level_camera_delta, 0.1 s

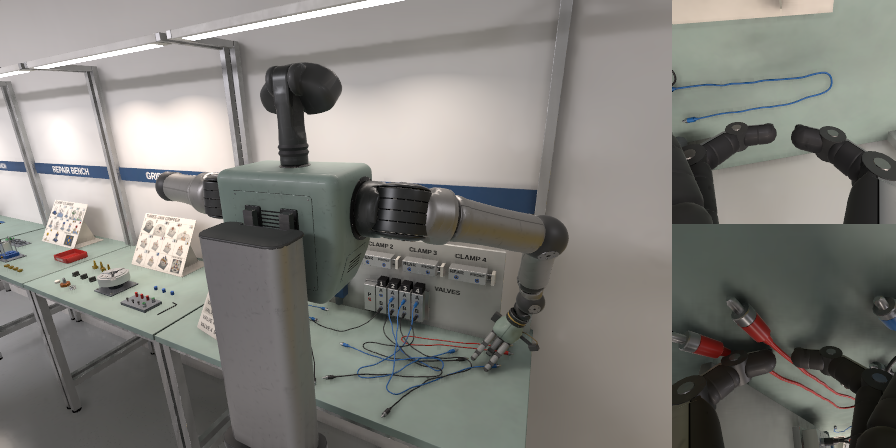R 474 790 1016, -33 91 24, -69 -6 -72, 11, tips 0 -16 129, 23 102 129, 0 13 131, -23 103 129. L -343 590 1380, 5 100 4, -67 0 75, 11, tips 0 15 129, 23 -101 130, 0 -14 131, -23 -101 130. Base. Camera 793, -2 31 95, 100 5 0

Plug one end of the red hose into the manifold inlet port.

R500502500500500500499t500499500i500500500m500501500r500500500 L500500500500500500501t500501500i500498499m500500500r500498499
